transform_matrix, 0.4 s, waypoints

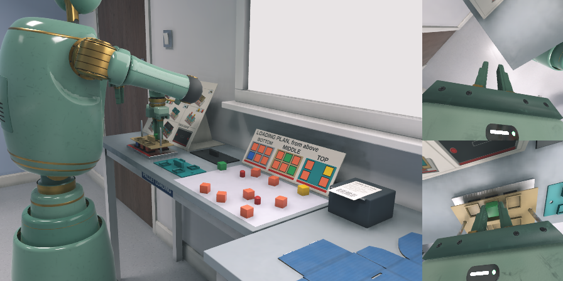R 413 31 64, 0 0 -100, 1 -100 0, 24. L 403 400 156, 1 0 -100, -77 -64 -1, 20. Base. Camera -283 -1366 441, 55 80 -25, 83 -56 0
right matrix: 1.000 0.006 -0.004 0.413 0.006 -1.000 -0.002 0.031 -0.004 0.002 -1.000 0.064; gripper: 0.024
left matrix: 0.643 -0.765 0.011 0.403 -0.765 -0.643 -0.003 0.400 0.009 -0.006 -1.000 0.156; gripper: 0.020
base: 0.000 0.000 0.000

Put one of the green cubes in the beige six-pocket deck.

right matrix: 1.000 0.005 -0.003 0.414 0.005 -1.000 -0.001 0.031 -0.003 0.001 -1.000 0.064; gripper: 0.040
left matrix: 0.643 -0.765 0.011 0.402 -0.765 -0.643 -0.002 0.400 0.009 -0.007 -1.000 0.156
